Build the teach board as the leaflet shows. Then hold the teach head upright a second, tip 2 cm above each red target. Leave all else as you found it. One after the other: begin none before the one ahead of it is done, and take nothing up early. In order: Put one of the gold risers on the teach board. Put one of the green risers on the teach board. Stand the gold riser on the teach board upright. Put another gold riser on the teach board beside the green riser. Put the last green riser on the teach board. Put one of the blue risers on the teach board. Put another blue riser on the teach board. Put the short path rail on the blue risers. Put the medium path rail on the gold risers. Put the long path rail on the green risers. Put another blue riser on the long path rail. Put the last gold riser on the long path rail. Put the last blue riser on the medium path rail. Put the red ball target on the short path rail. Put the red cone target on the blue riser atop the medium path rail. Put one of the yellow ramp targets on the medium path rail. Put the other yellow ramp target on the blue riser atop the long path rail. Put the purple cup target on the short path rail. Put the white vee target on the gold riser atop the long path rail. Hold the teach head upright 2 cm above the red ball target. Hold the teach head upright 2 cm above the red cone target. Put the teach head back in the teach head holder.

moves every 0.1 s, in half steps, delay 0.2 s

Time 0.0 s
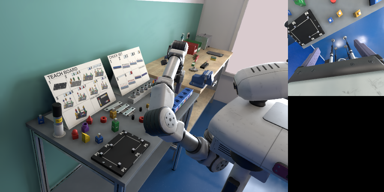C527 R542608465500600500570500572110e524593388

hold
R500496500
R500488500e500488500
R500476500e500474500
R500462500e500462500
R500454500e500456502
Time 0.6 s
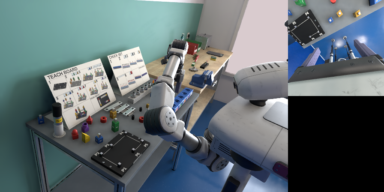C527 R542606465500600500570500572110e524592389

R500444500e501450504
R500444500e502450502
R500450500e502452500
R500456500e500456500
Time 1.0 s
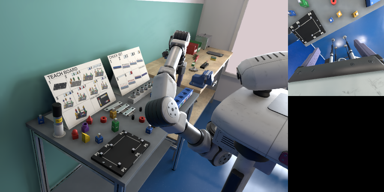C527 R542596465500600500570500572110e524583389

R500460500e500458500
R500458500e500458500
R500460500e500458500
R500458500e500456500
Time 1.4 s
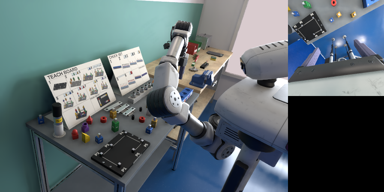C527 R542587465500600500570500572110e524574389

R500458500e500456500
R500456500e500456500
R500456500e500456500
R500456500e500456500
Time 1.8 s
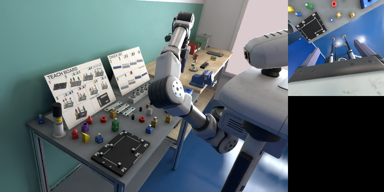C527 R542578465500600500570500572110e524565389

R500456500e500456500
R500458500e500456500
R500462500e498458500
R500470500e497462495
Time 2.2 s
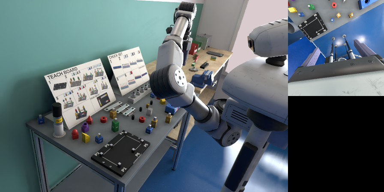C527 R542569465500600500570500572110e524556389

R500482500
R500494500
hold
hold
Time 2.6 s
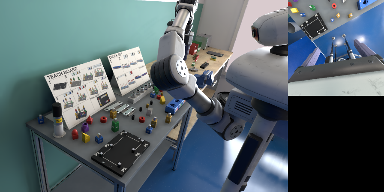C527 R542564465500600500570500572110e524549388

hold
hold
B501498501
B502494503
B503490506
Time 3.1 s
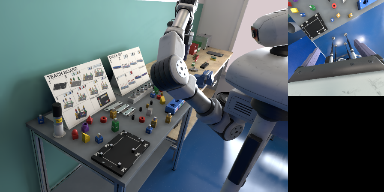C527 R542564465500600500570500572110e524549389

B505486508
B507482510
B508477512
B509473515
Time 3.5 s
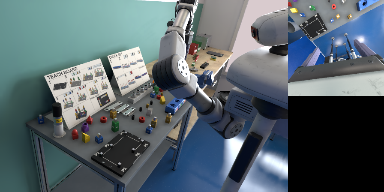C527 R542564467500600500568500573110e525549390

B510470517
B512467519
B513465520
B514462521
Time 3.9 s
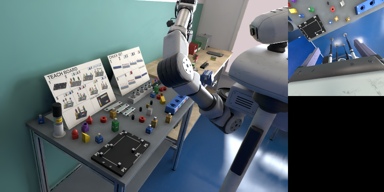C527 R543564474500600500565500576110e529549396

B515459523
B515457524
B516456525
B517455525
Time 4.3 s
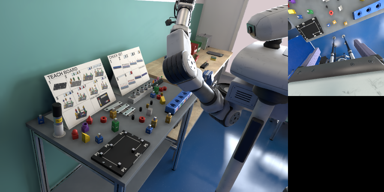C527 R544564483500600500560500580110e534549404

B517453526
B517453527
B517453527
B517453526
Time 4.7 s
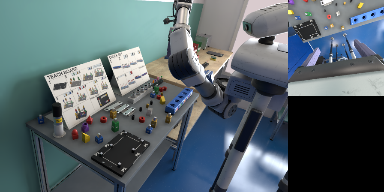C527 R543564494500600500555500584110e540549415

B517454526
B517455525
B516457524
B515458523
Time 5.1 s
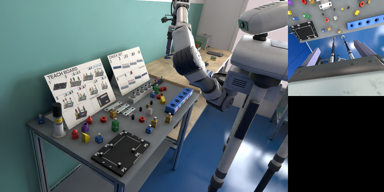C527 R542564506500600500548500588110e545549426

B514461522
B513463521
B512466519
B511469518
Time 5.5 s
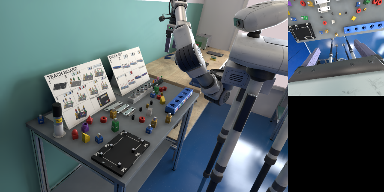C527 R541564516500600499542500591110e548549437

B510473516
B508477513
B507480511
B505484509
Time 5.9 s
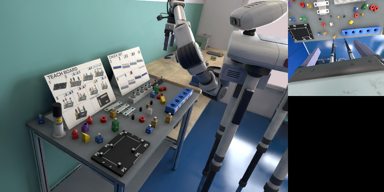C527 R539564523500600499538500593110e550549445

B504488507
B502493504
hold
hold
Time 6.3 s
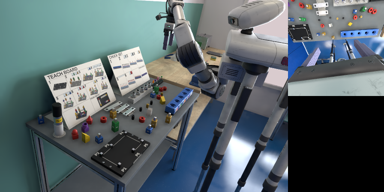C527 R538564526500600499536501593110e552549449

hold
B500497500
B499490500
B497480500
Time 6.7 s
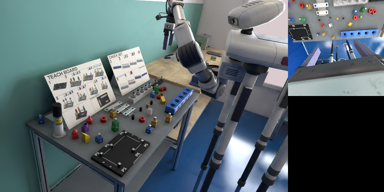C527 R538564526500600500536500593110e552549449

B495471500
B494466501
B494465501
B494468500
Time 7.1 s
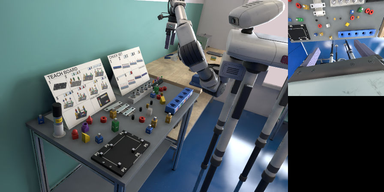C527 R542564534500600500536500593110e555549455

B495475500
B497485500
hold
hold
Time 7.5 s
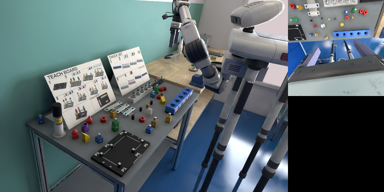C527 R549564545500600499535501593110e562549466

hold
hold
hold
hold
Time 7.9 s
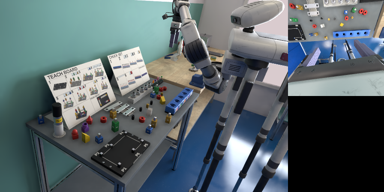C527 R549564544500600500535500594110e562549467

hold
R492524478502500502460
R485552456501500504460
R476576431503500507460e509570428
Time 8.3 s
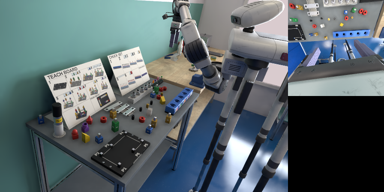C527 R549564544500600500535500593110e562549467

R471586422502500509460e534568417
R472592420504500509460e566556410
R474594421504502509470e583548415
R474596421502502509500e592542423
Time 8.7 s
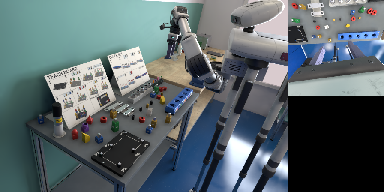C527 R545578533496600501536500593076e565561455

R472598420502500509500e584552434
R473598425503500507500e578558443
R475600427503500507500e575556453
R476604431503500507500e568564459
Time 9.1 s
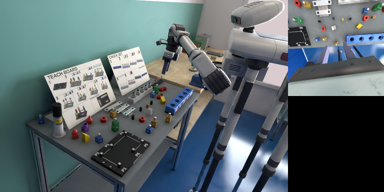C527 R539600515489599504536500593046e582571439

R479608436503500507500e561574464
R481614443503500507500
R482616449501500506500
R485616456501500506500
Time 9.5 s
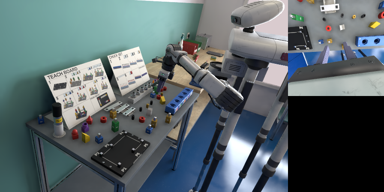C527 R535622501485599507537499593046e596585430

R486614460
R490600469499500504500
R494576480500500502500
R498542491
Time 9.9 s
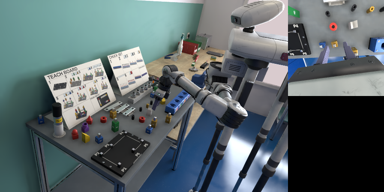C527 R532645493482598508537500593046e605602427

R499516496
hold
hold
hold
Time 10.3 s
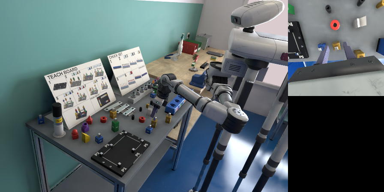C527 R531653491481598508537500593046e608608427

R502528502500502500500
R503556505500504500500
R505564505
R504552501
R502538500
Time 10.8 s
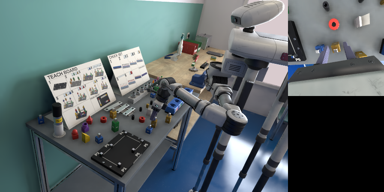C527 R532660492481598508539500592046e609610427

R500528500
R500516500
hold
hold
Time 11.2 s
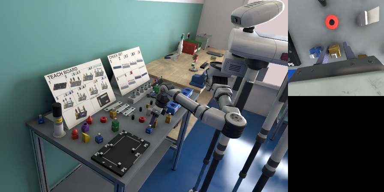C527 R532667492481598508539500592046e610614427

hold
R500500500500502500460
R500500500500502500460
R500500500500500500460
R500500500500500500460
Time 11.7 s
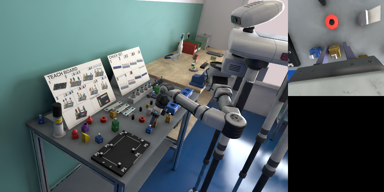C527 R532668492481598508540500592046e610615427

hold
hold
R500480500
R500442500
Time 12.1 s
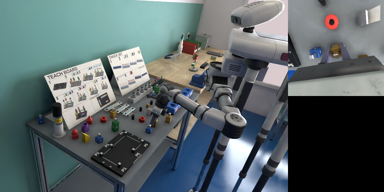C527 R532668492481598508540500592028e610615427

R500402500e491456496
R500376500
R490384481502490500500
R470416447502472500500
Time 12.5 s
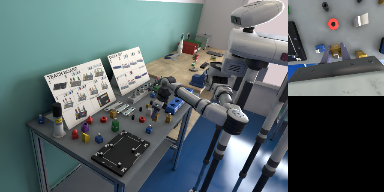C527 R532654492481598508540500592028e609609426

R453460412500456500500
R445496392500448500500
R443514386500446500500
R441520385500444502500
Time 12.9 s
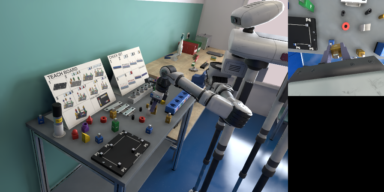C527 R527640482480598505524500597028e609600426

R441520385498444502500
R443522386498444500500
R443520384498444500500
R441520385500444502500e462510504
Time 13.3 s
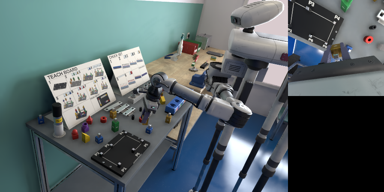C527 R514644456480598497481499598028e609600426

R441520385500444502500
R443524386498444502500
R443522386498444502500
R442520388498444502500
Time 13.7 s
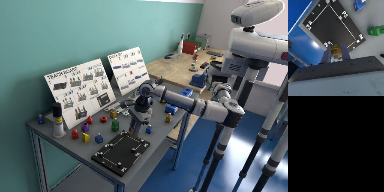C527 R502648433483598490445499583028e602601427

R450524399500450500500
R460532420498460500500
R474530449498474502500
R489518477498488502500
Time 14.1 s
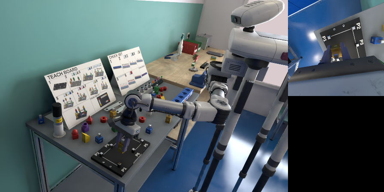C527 R492653411488598484419499558028e589601430

hold
R500500500
hold
hold
R504494493489500506500
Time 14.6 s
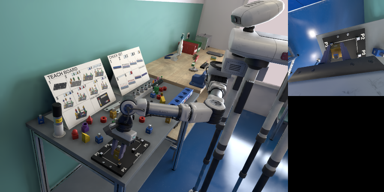C527 R490656407489598482414500551028e585603432

R509488488479502512500
R511488488477502513500
R508494491483502511500
R503498495491500506500
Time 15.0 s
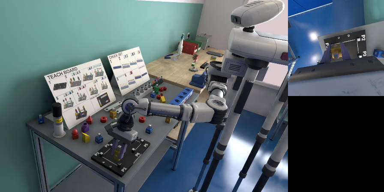C527 R490655406485596475414500552028e588602430

hold
R502500498
hold
hold
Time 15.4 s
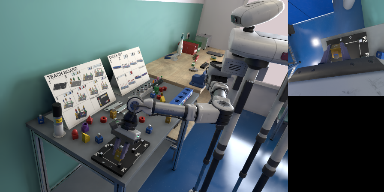C527 R491654405480593468415500552028e593602429

hold
R503488505486500507500
R508478510475500513500e537498491
R511476515472500517500e537494491
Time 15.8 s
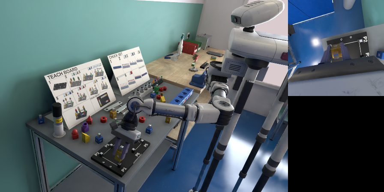C527 R492654404480593468415500552028e593602429

R508484512479500514500e530496494
R503492507488500508500e515500497
R502496502e504502499
Re500496500
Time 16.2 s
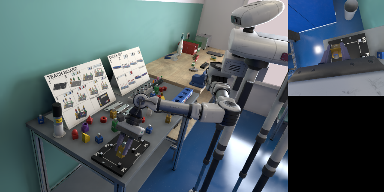C527 R493651407473585454415501552028e599600428

hold
hold
hold
hold
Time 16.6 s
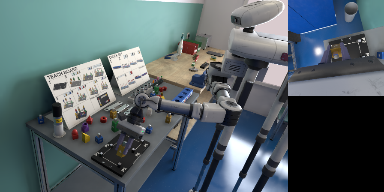C527 R493650407471583452415500552028e600600428

R500500500484500509500
R500500500470500518500
R502502502460500524500
R502500502460500524500e519522496
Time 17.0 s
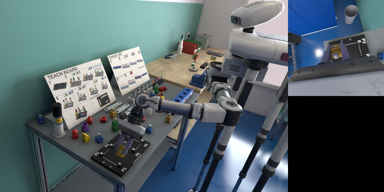C527 R493650407468578446415501552028e601600427

R501502504467500522500
R502504502476500515500
R500502502486500509500
hold
